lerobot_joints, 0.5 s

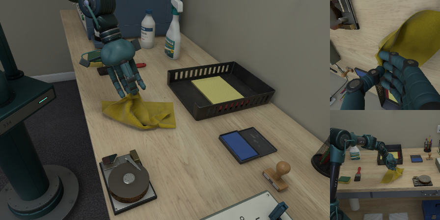R joints -13 20 105 15 28 -134, 636 59 116, 47 -13 -87, -61 67 -43, 0, tips 0 -9 144, 35 -3 145, 12 5 146, -12 4 148, -35 -1 145. Camera 897 -433 483, -23 75 -62, 93 36 9
{"j1.pos": -12.9, "j2.pos": 19.8, "j3.pos": 105.0, "j4.pos": 15.3, "j5.pos": 27.9, "j6.pos": -133.5, "grip.pos": 0, "thumb_x.pos": 0.0, "thumb_y.pos": -9.4, "thumb_z.pos": 144.1, "index_x.pos": 34.5, "index_y.pos": -2.6, "index_z.pos": 145.1, "middle_x.pos": 11.5, "middle_y.pos": 4.7, "middle_z.pos": 146.5, "ring_x.pos": -11.5, "ring_y.pos": 4.1, "ring_z.pos": 147.7, "little_x.pos": -34.5, "little_y.pos": -1.4, "little_z.pos": 144.7}

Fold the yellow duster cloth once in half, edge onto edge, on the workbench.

{"j1.pos": -19.2, "j2.pos": 16.9, "j3.pos": 117.3, "j4.pos": 20.1, "j5.pos": 12.5, "j6.pos": -145.6, "grip.pos": 0, "thumb_x.pos": 0.0, "thumb_y.pos": -1.4, "thumb_z.pos": 140.7, "index_x.pos": 34.5, "index_y.pos": -2.6, "index_z.pos": 144.6, "middle_x.pos": 11.5, "middle_y.pos": 1.0, "middle_z.pos": 144.9, "ring_x.pos": -11.5, "ring_y.pos": -1.8, "ring_z.pos": 145.3, "little_x.pos": -34.5, "little_y.pos": -1.3, "little_z.pos": 144.7}
